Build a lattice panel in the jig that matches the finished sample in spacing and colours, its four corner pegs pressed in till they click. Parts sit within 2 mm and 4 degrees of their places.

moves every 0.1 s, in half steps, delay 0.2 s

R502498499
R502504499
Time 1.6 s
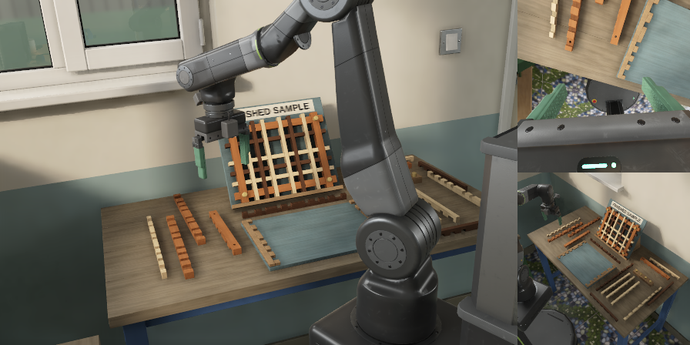C523 R478618528500600500577500564110e536519467

R502518499e500518500
R502536499e500536500
R502546499e498544501
R502548499e496542502
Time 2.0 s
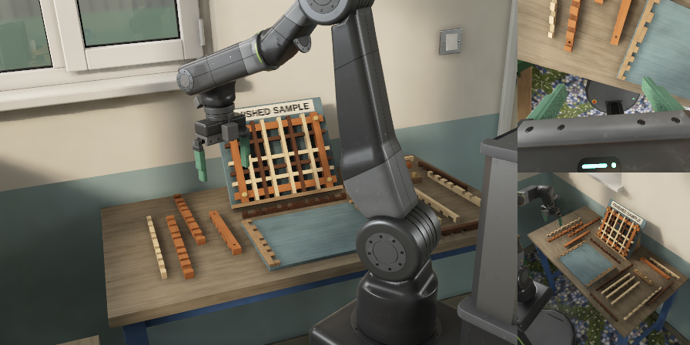C523 R478622528500600500577500564110e536523467

R502544499e498540501
R500532500e504540498
Re505528496
R501502497
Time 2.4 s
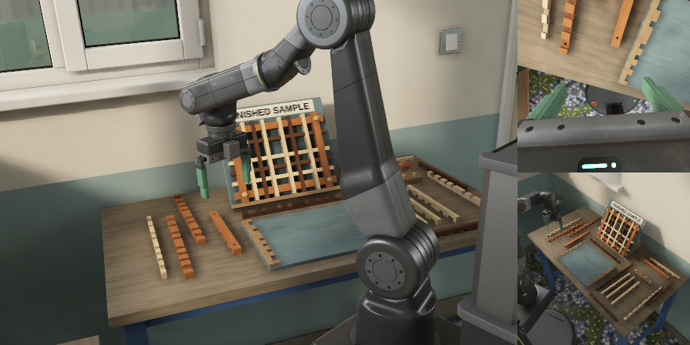C523 R478631528500600500577500564110e535532468

hold
R502500499
hold
hold
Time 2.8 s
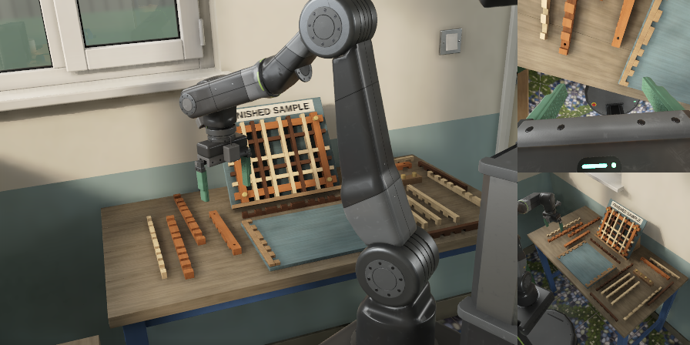C523 R478632528500600500577500564110e536533467

B503494492
B509483478
B515471462
B519460448
B522452437
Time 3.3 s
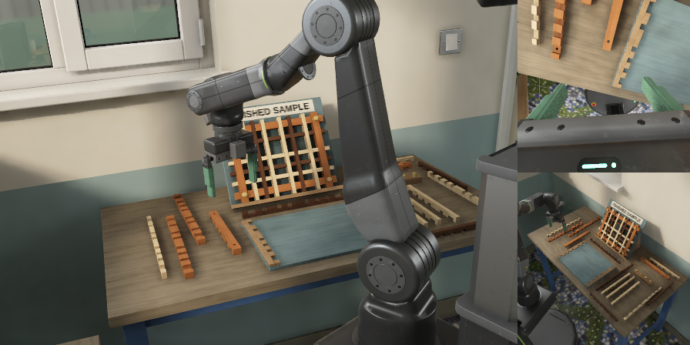C523 R487632539500600500580500559110e540533476

B524447432
B524447432
B523451435
B520457443
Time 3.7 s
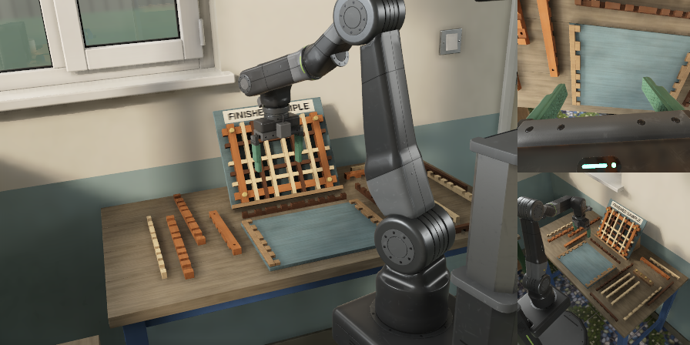C523 R519632576500600500591500542110e559533502

B516467456
B510479472
B504491488
hold
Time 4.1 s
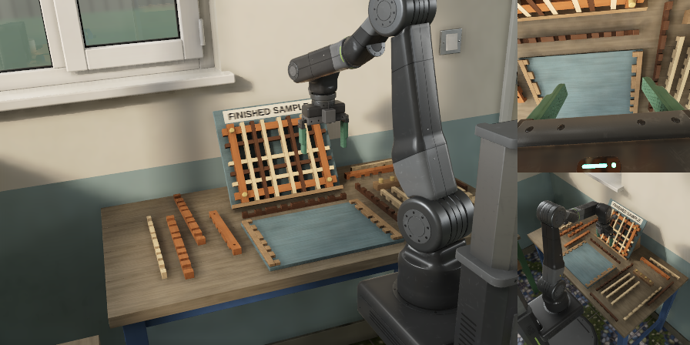C523 R546632596500600499595500530110e575533518

hold
hold
hold
hold
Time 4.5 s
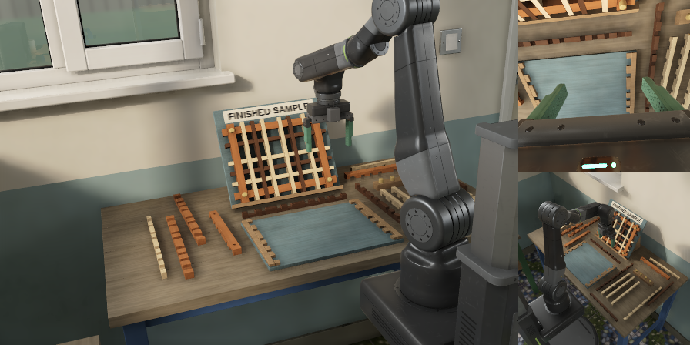C523 R546632596500600500596500529110e576533518

hold
R486500497
R469504498500500500460
R440510498500498500460
R411518497500498500460
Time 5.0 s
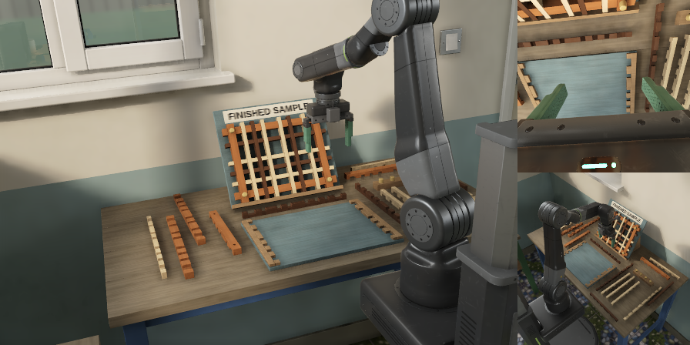C523 R544632596500600500596500529110e574533519

R384528494500498500460
R366536493500498500460
R359538492501498502468
R358538490
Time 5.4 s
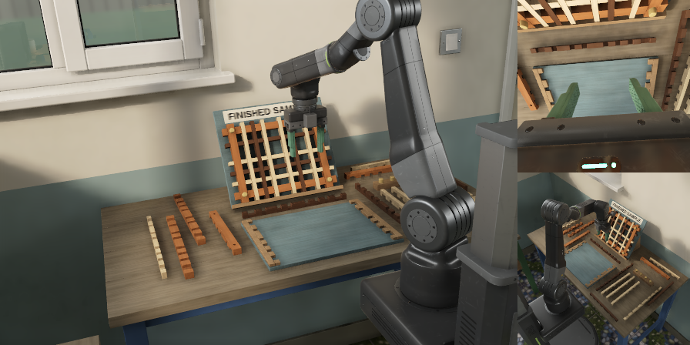C523 R523637596501600500595499531070e562538525

R363540490
R363544492501498502500
R364546494
R364544494499498503500
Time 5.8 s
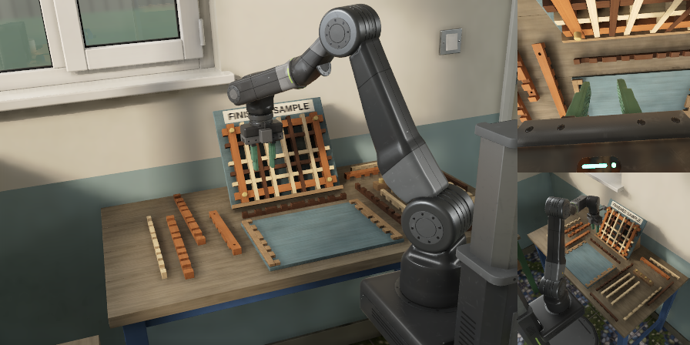C523 R493646594501600500595499532038e543548531

R364540494499498503500
R367536495501498502500
R382536495501498502500
R404534494501498502500
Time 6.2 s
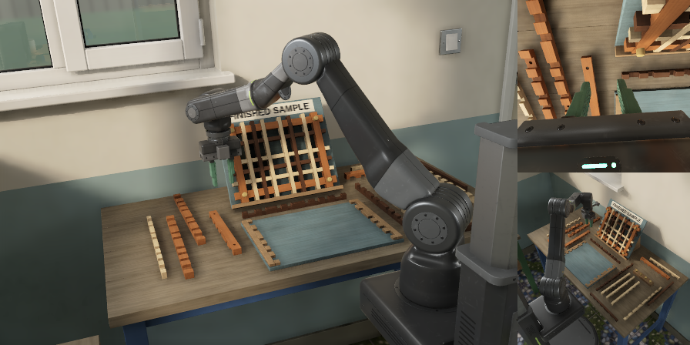C523 R463655593501600499594499533038e523564535

R433524497
R460514498
R482504499
hold
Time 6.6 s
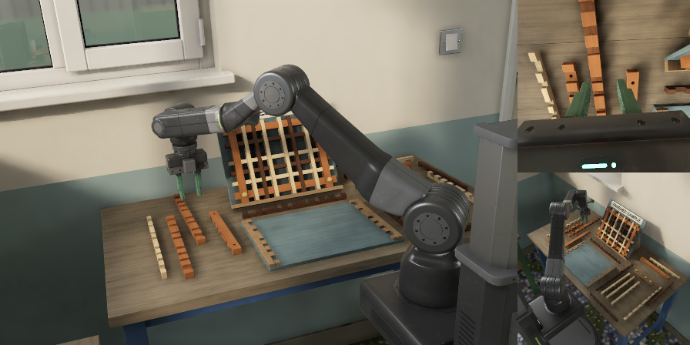C523 R443662592501600500594499534038e512577536

hold
hold
hold
hold
R504496498
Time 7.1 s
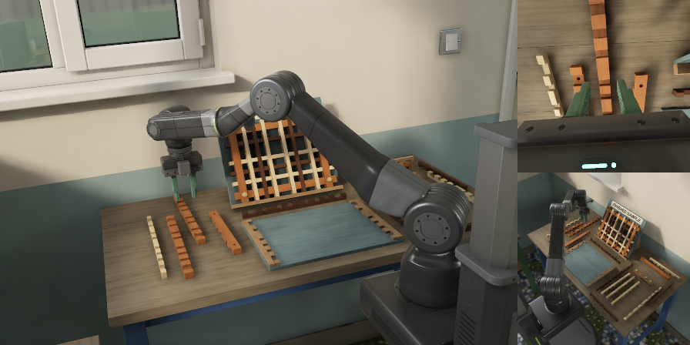C523 R442662592500600500594500534038e512578536

hold
R504496498
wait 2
R502508499
R503522501
R503538501
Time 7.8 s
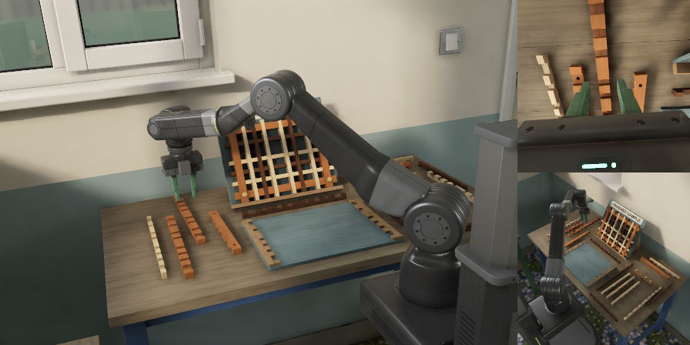C523 R442662592500600500594500534038e512578536

R504548498
R501552497
R499546498501500502500
R501532497
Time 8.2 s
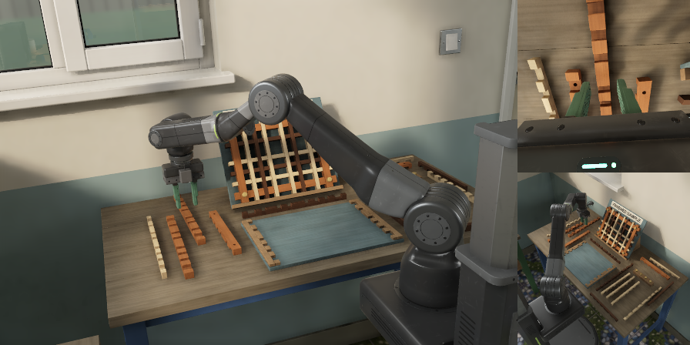C523 R443671592500600500594500534038e510581537

R501520497
R502508499
hold
hold
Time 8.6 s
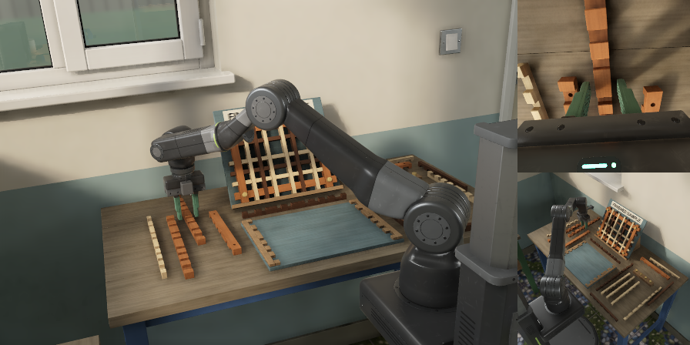C523 R442678592500600500594500534038e509583538

hold
R501484497
R503466497
R504442498
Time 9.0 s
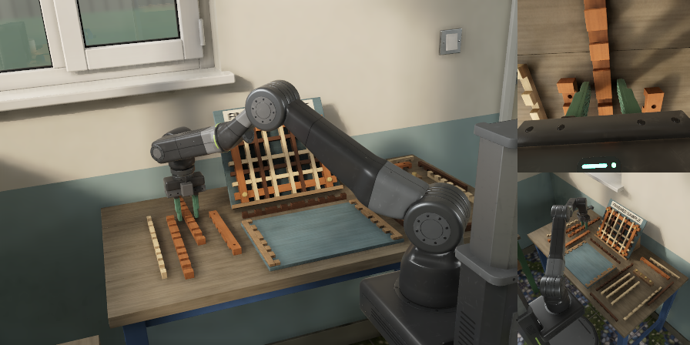C523 R442677592500600500594500534038e509583538

R506430499
R504440500
R504458500
R502480499
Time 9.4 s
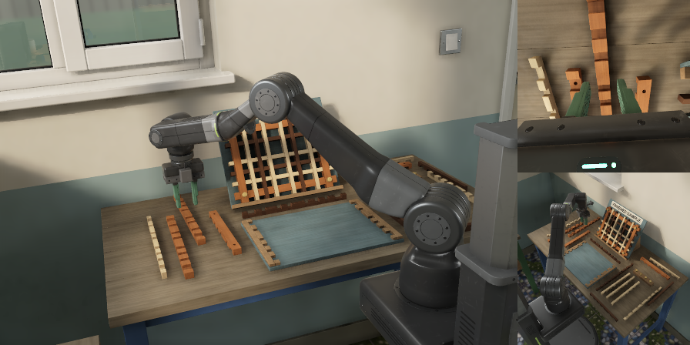C523 R443665592499600500594500534038e512578536

R502492499
hold
hold
R502508499
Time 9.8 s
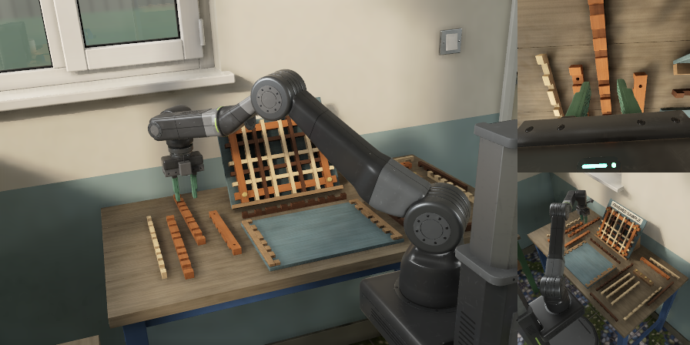C523 R443663592500600500594500534038e512577536

R501518497
R501534497
R499546498
R499552498
R501546497
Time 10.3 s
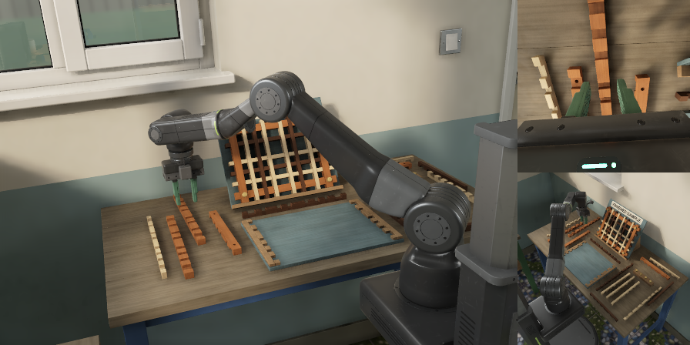C523 R442668592500600500594500534038e511580537

R504532498
R504520498
R502508499500500500500
hold
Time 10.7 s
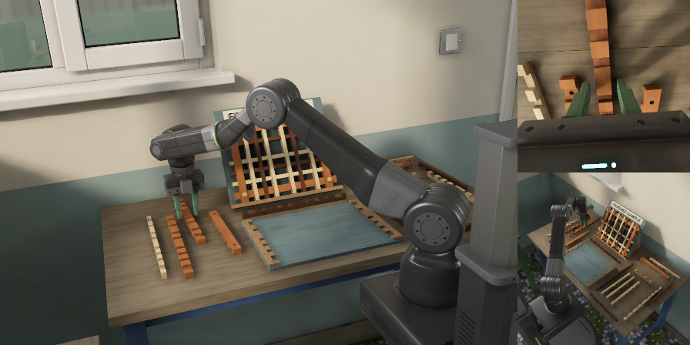C523 R442677592500600500594500534038e509583538

hold
hold
R502498499500500500462
hold
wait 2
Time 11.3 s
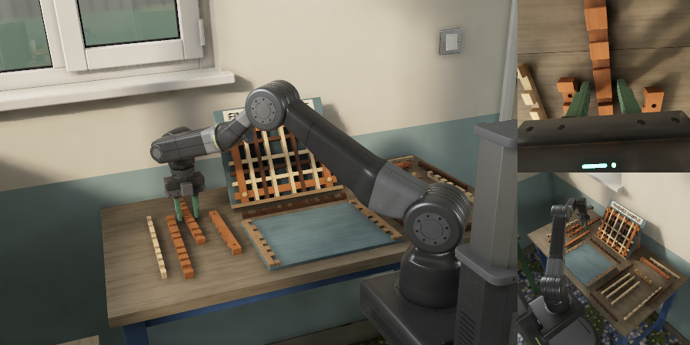C523 R442678592500600500594500534038e509583538

hold
hold
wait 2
R502488499
R504474498
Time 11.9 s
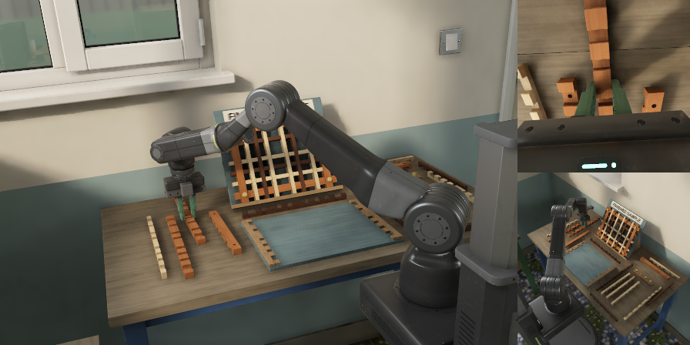C523 R442678592500600500594500534022e509583538

R510454498500496500500
R523440499500488500500
R547442497500474500500
R573452492500460500500
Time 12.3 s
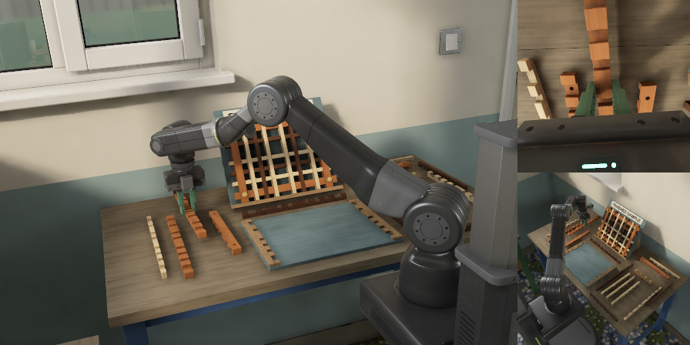C523 R444670592500600500593500538022e512578537

R604470489500446500500
R628486488500436500500
R639498487500432500500
R640502487499432498500
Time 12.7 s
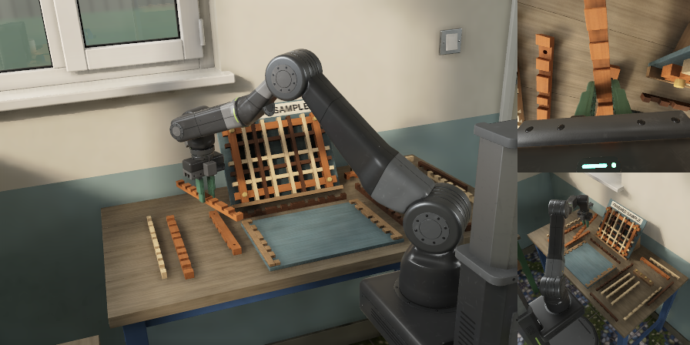C523 R465664590499600500571500570022e525561534

R643500488499430498500
R644500490501430497500
R644500490502430499500
R638504490500432500500
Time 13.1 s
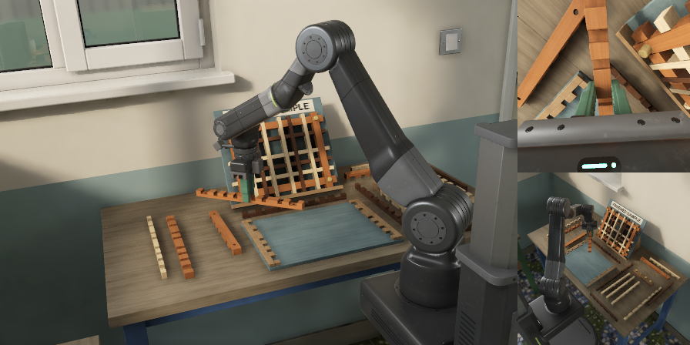C523 R495664587500600500527500596022e542548531

R620514489499438498500
R596522491501446497500
R567526493501462497500
R543524494500478500500
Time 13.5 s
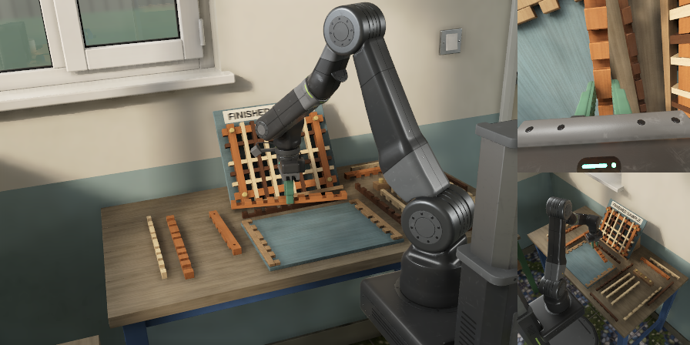C523 R521667585500600500481500598022e554542530

R522518495500490500500
R507512497500496500500
hold
hold
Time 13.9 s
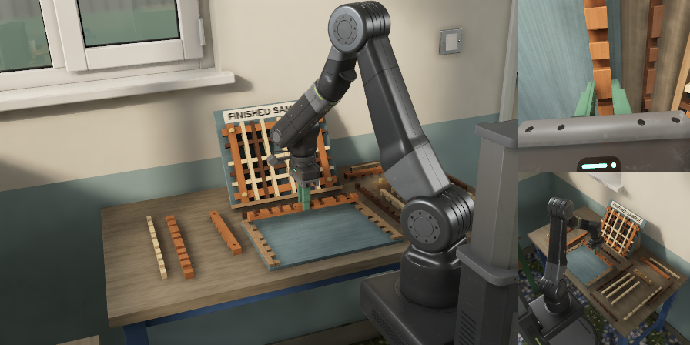C523 R527672584500600500470500595022e555542531

hold
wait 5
R501502497
R501506497
R501510497
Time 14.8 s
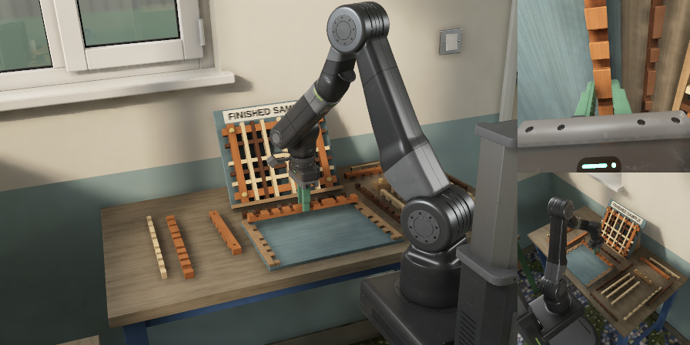C523 R527672584500600500470500595022e555543531

R502508499
R504508498
R504508498
R502510499
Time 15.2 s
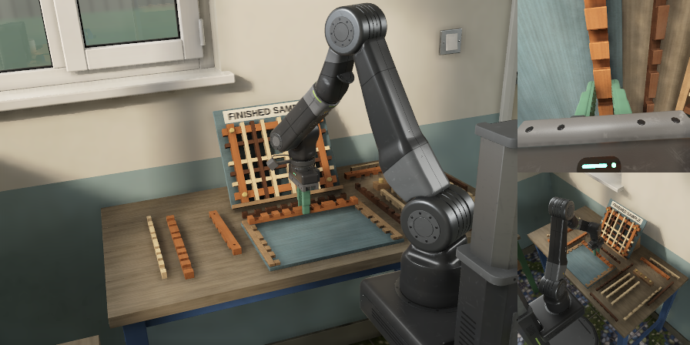C523 R527674584500600500470500595022e554544532

R502512499
R502510499
hold
hold
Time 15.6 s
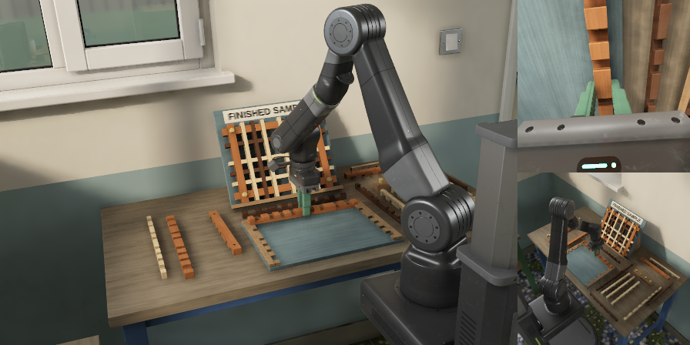C523 R527675584499600500470500595022e553544533

R503508501501500497500
R503506503
R501506502
R498500501500500500500
R496500500
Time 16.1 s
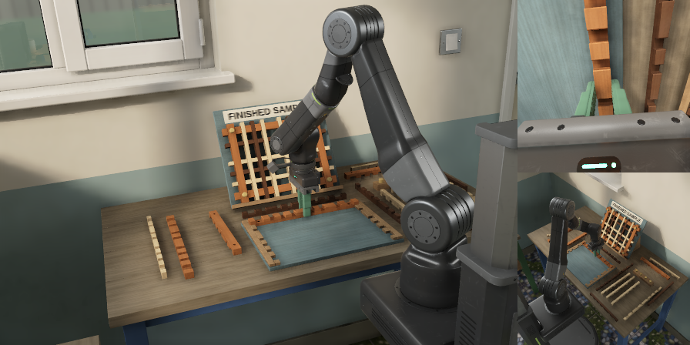C523 R527676584501600500470500595022e553544534

R495500498
R497500497
hold
R498500495
R499500494
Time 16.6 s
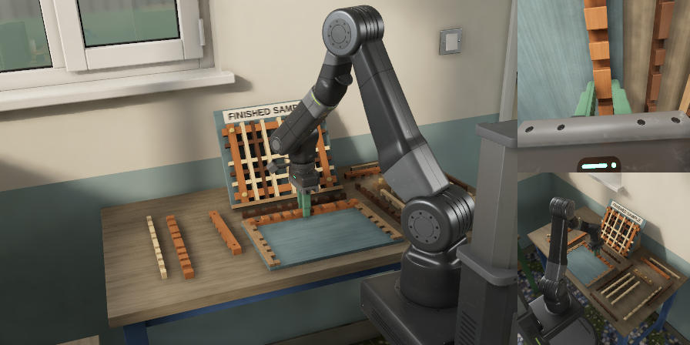C523 R527676584501600500470500595022e553544533

R499502494
R501502493
R502502495
hold
R501502497
hold
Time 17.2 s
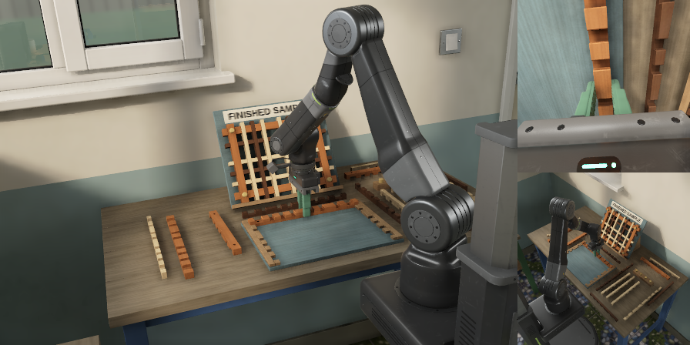C523 R527676584501600501470500596022e553544533

hold
R501500497
R501498497500500500514
R501498497500500500507
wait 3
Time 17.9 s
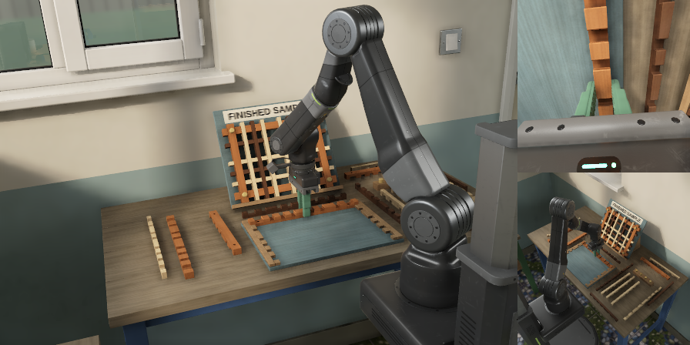C523 R527676584501600500470500596022e553544533

hold
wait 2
R502488499
R504476498
R513458501500510500500
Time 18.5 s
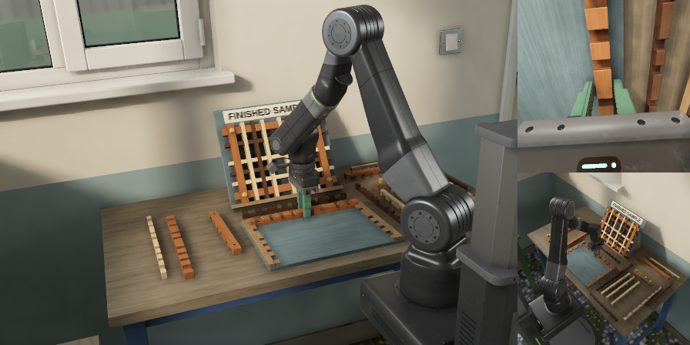C523 R527674584501600500470500596029e553544533

R530446504500524500500
R559448509501548502500
R587464514501570502500
R614480520500588500500
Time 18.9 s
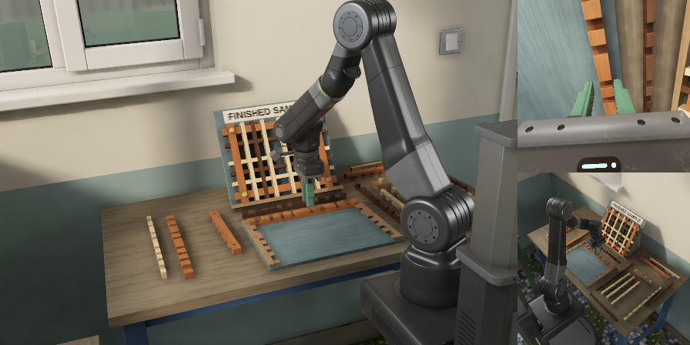C523 R534665585501600500489500599029e561539528

R632492523500600500500
R639498522500604500500
R634500522500602500500
R618500520500594500500
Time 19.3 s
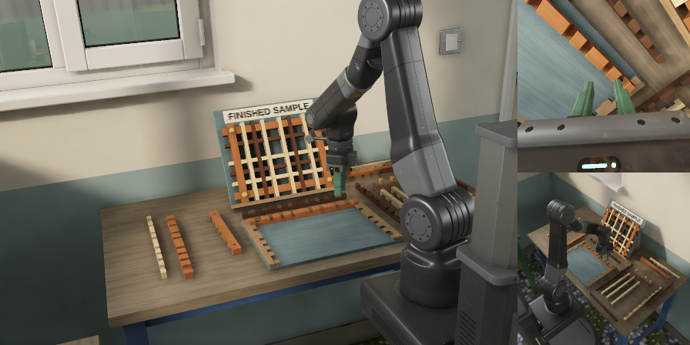C523 R560663590500600500557500582029e574536528

R599498518499582498500
R570498511501558497500
R544500505501534497500
R520500502499516498500
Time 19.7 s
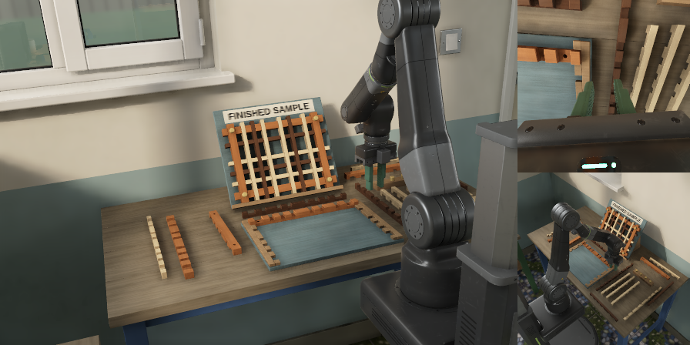C523 R582662594499600500593501536029e582536530

R507500501
hold
hold
hold
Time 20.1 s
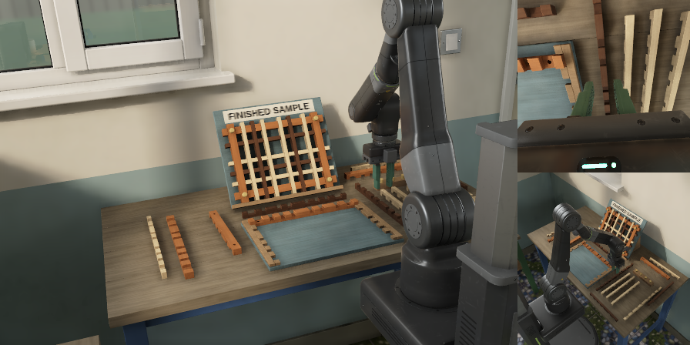C523 R584663594500600499596500529029e582536531

hold
R499500498
hold
R499500498
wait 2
R501510497
R501522497
R500536500
R500546500
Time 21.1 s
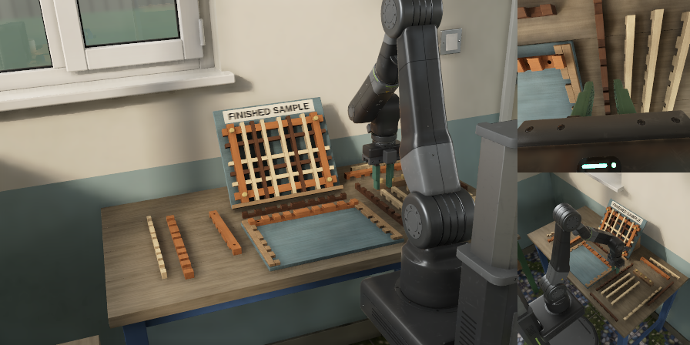C523 R584664594500600499596500529029e582537533

R499550498
R499546498503500501500
R499534498
R501520497
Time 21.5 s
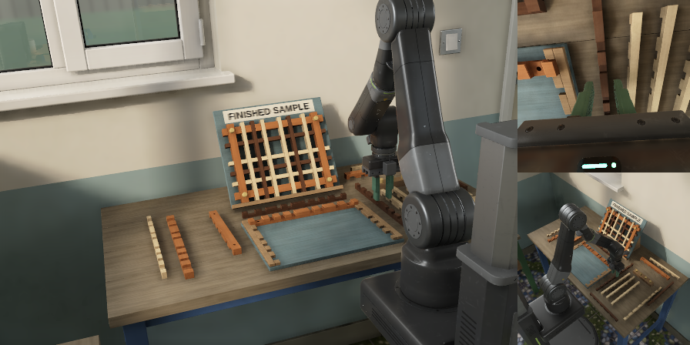C523 R584675594500600500596500529029e580541541

R501508497
hold
hold
hold
